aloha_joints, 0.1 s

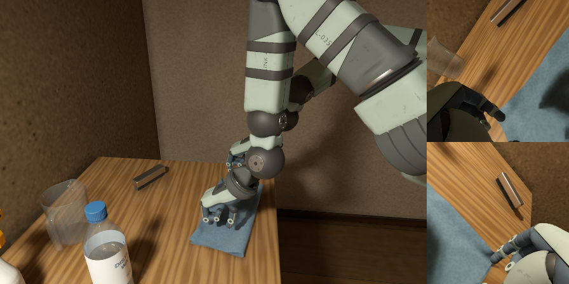R joints 101 -12 63 83 43 20 -31, 478 173 52, 3 3 -100, 81 58 4, 17, tips 13 19 105, 13 60 105, 5 36 62, -8 33 56. L joints 135 9 -14 143 10 42 25, 358 337 52, -2 -2 -100, -81 -58 3, 16, tips 12 -19 104, 13 -60 105, 5 -36 63, -9 -34 55. Torso joints 658. Camera -45 641 504, 72 -52 -45, -60 -80 -2
[2.350, 0.157, -0.249, 2.488, 0.178, 0.725, 0.437, 0.20, 0.012, -0.019, 0.104, 0.013, -0.060, 0.105, 0.005, -0.036, 0.063, -0.009, -0.034, 0.055, 1.770, -0.211, 1.106, 1.446, 0.744, 0.347, -0.535, 0.21, 0.013, 0.019, 0.105, 0.013, 0.060, 0.105, 0.005, 0.036, 0.062, -0.008, 0.033, 0.056, 0.658]

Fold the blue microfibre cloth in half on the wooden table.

[2.321, 0.124, -0.235, 2.512, 0.205, 0.783, 0.499, 0.20, 0.013, -0.019, 0.104, 0.012, -0.060, 0.105, 0.005, -0.036, 0.062, -0.009, -0.034, 0.054, 1.772, -0.201, 1.104, 1.477, 0.743, 0.368, -0.523, 0.21, 0.013, 0.019, 0.105, 0.013, 0.060, 0.105, 0.005, 0.036, 0.063, -0.008, 0.033, 0.055, 0.658]
